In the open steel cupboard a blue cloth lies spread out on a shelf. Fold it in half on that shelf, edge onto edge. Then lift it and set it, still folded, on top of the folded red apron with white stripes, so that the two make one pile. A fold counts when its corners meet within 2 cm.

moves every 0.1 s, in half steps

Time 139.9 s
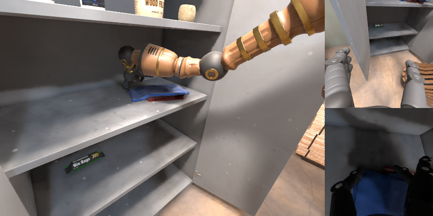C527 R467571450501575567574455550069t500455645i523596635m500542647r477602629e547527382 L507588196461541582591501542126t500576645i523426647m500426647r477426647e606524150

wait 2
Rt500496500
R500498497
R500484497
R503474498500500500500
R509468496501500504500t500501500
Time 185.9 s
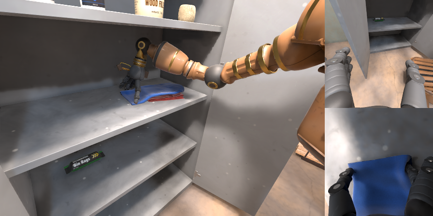C527 R467575420475595481449504586124t500429644i523601630m500570647r477603629e559541402 L507613196461541582591501542126t500576645i523426647m500426647r477426647e606549150

Rt500501501
Rt500505501i500501499
Rt500511503i500499500m500489503r500497502
Rt500517503i500497502m500477505r500494505
Rt500523503i500495504m500464505r500494505
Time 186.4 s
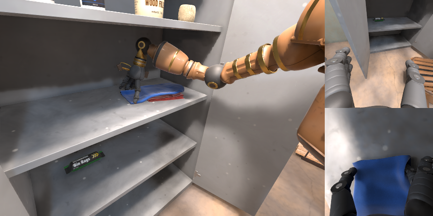C527 R466575420475595481449503586107t500439647i523596635m500564649r477599632e559541402 L507613196461541582591501542126t500576645i523426647m500426647r477426647e606549150

Ri500495504r500494505
Rt500510501i500496503m500480502r500494505
Rt500500499i500497502m500497499r500493505
Rt500495498i500498502m500505498r500493504
Rt500496498m500506498r500493504
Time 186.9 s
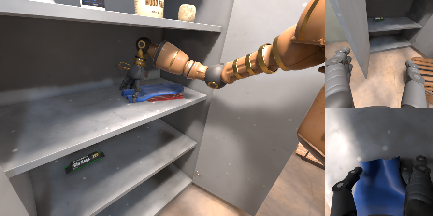C527 R466574420475595482449503586082t500448647i523589640m500547650r477589639e559541402 L507613196461541582591501542126t500576645i523426647m500426647r477426647e606549150

Rt500501498i500501499m500502498r500493504
Rt500504498m500501498
Rr500499500
Rt500503499i500502498r500504497
Rt500503500i500503498r500508496
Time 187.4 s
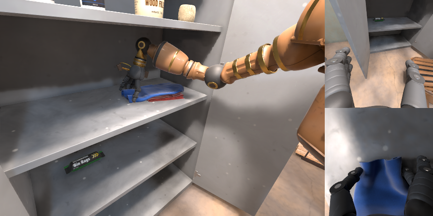C527 R466575420475595481449504586080t500451645i523590639m500548647r477586640e559541402 L507613196461541582591501542126t500576645i523426647m500426647r477426647e606549150

Rt500502500i500504497r500509495
Rt500499501i500504497m500502500r500506496
Rt500488502i500506496m500512501r500504497
Rt500477501i500508493m500522500r500505496
Rt500478500i500508494m500524499r500506495
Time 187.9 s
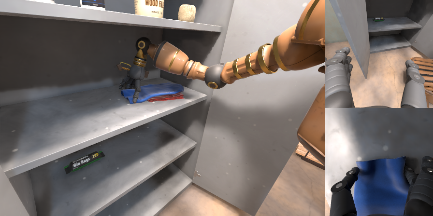C527 R467575420475595481449504586108t500437647i523598633m500563648r477594636e559541402 L507613196461541582591501542126t500576645i523426647m500426647r477426647e606549150

Rm500519497
Rt500490498m500512497r500504496
Rt500495498m500507498r500505496
hold
Rm500501500
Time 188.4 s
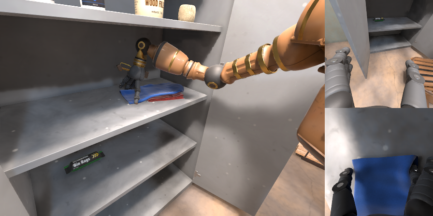C527 R467575420476595481449504586126t500426645i523603629m500580645r477597634e559541402 L507613196461542582591501542126t500576645i523426647m500426647r477426647e606549150

Rm500498501r500504497
Rm500497501r500504497
Rt500499500m500496502r500504496
R500500503497500500500m500495502r500503497
R498496504493500498500m500494502r500504497
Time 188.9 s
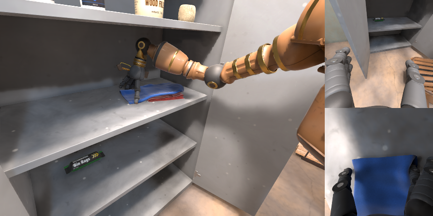C527 R466575420476595480449505586126t500424645i523603629m500579645r477599632e558541402 L507613196461542582591501542126t500576645i523426647m500426647r477426647e606549150

R496494508491500494500m500494502
R494494512490500493500m500495502r500503497
R492494513491500494500m500496501
R494498512494500495500
R497500512495500496500
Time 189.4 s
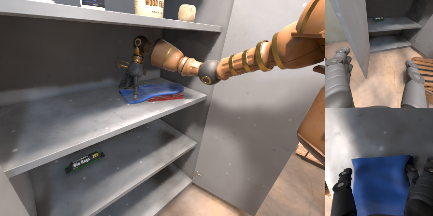C527 R465573423480594473449514585126t500424645i523603629m500570648r477602629e552536401 L507613196461542582591501542126t500576645i523426647m500426647r477426647e606549150

R498500511m500501500
R499500508m500502499
R498496504503500500500m500503499
R496492505502500506500m500503499
R493488510500502513500m500503499
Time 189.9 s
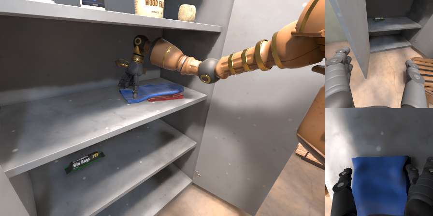C527 R464572425477594473449512585126t500424645i523603629m500573647r477603629e551535401 L507613196461542582591501542126t500576645i523426647m500426647r477426647e606549150

R491486514498502517500
R492490513498502517500
R493494508500502513500
hold
hold
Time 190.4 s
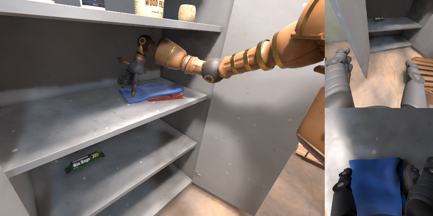C527 R462570427467591473449507586126t500424645i523603629m500574646r477603629e555535404 L507613196461542582591501542126t500576645i523426647m500426647r477426647e606549150

hold
R493490490500508507500
R485480476502516516500
R481476469504520519500
R481476469503520520500
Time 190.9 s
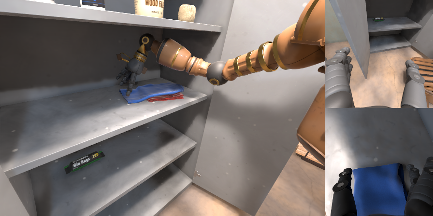C527 R458566422455587480459500591126t500424645i523603629m500574646r477603629e561538405 L507613196461542582591501542126t500576645i523426647m500426647r477426647e606549150

R479476466503518520500
R478476461503518520500
R477476457504516522500
R477476452505516524500
R477474450505516526500
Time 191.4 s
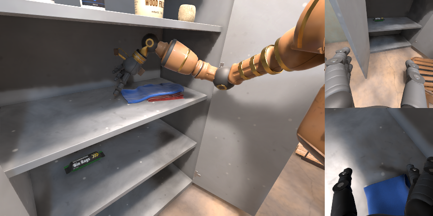C527 R452559411435576492476490597126t500424645i523603629m500574646r477603629e569543406 L507613196461542582591501542126t500576645i523426647m500426647r477426647e606549150

R478476451506514525500
R486484471504508515500
R494494489
hold
hold
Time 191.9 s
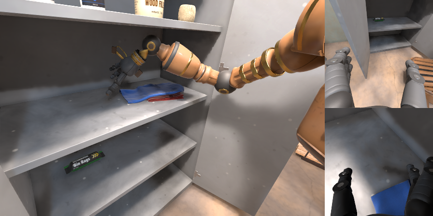C527 R449556406428570497482486597126t500424645i523603629m500574646r477603629e571546404 L507613196461542582591501542126t500576645i523426647m500426647r477426647e606549150

R512498496506514501500
R523496490508528501500
R525496486508534501500
R525496486510534500500
R524496489510534500500
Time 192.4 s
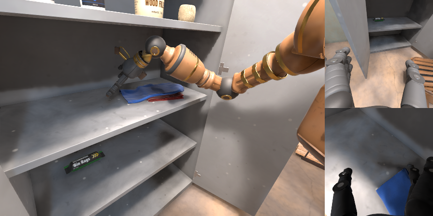C527 R455556403430568521508478597126t500424645i523603629m500574646r477603629e573551400 L507613196461542582591501542126t500576645i523426647m500426647r477426647e606549150

R524496489511534502500
R525496486511534502500
R525496486510534500500
R523494488510536500500
R523494488510536500500
